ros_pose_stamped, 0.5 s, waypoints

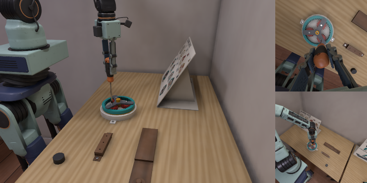R 347 33 219, 0 1 -100, 72 -70 0, 31. Base. Camera 600 -701 466, -17 89 -42, 98 19 -1
pose: {position: {x: 0.3472, y: 0.0335, z: 0.2191}, orientation: {x: -0.921, y: -0.390, z: -0.001, w: 0.003}}
gripper: {position: 0.0313}
base: {forward: 0.0000, left: 0.0000, turn_left: 0.000}

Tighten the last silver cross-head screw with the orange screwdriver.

pose: {position: {x: 0.3473, y: 0.0292, z: 0.2140}, orientation: {x: -0.996, y: 0.090, z: -0.001, w: 0.003}}
gripper: {position: 0.0201}
base: {forward: -0.0001, left: 0.0001, turn_left: 0.000}
